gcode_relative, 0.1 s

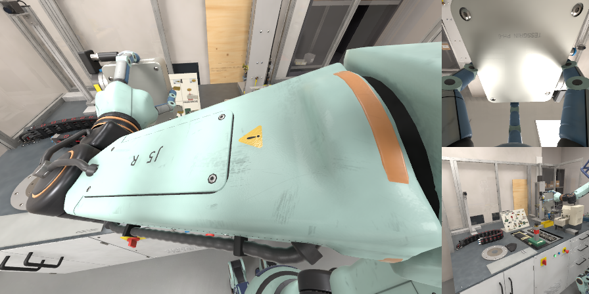R 404 328 1350, 100 -1 3, -1 86 51, 113, tips 0 -69 147, 70 42 146, -38 20 152. Base. Camera 53 199 1497, 66 -10 -74, -14 -99 0

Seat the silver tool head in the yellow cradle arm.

G91 G1 X-1.6 Y0.4 Z-3.7 A0.1 B-0.3 C0.2 S98.2
